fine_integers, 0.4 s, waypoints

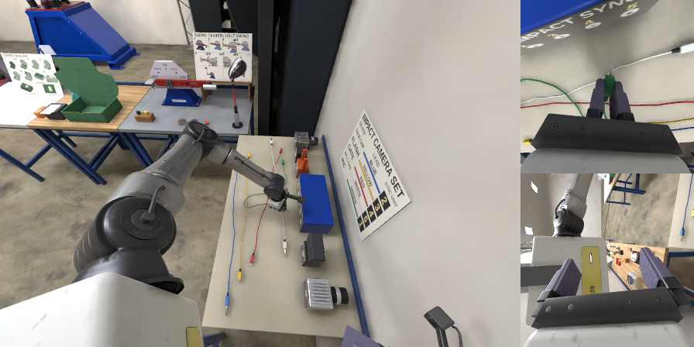R 307 -11 1275, -60 78 -19, 34 4 -94, 94. L 431 429 887, 23 -8 -97, -76 -64 -12, 13. Base. Head 69 52. Camera 187 70 1664, 22 58 -78, 93 -36 0
30672,-1055,127465,-15682,-8137,2586,9400,43134,42947,88662,-27950,13303,-3793,1274,0,0,0,12003,9007

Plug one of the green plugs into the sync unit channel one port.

30654,-1032,127477,-15679,-8137,2590,9400,50054,53236,87336,-29037,8305,-3791,8,-8,3,2,11985,9006
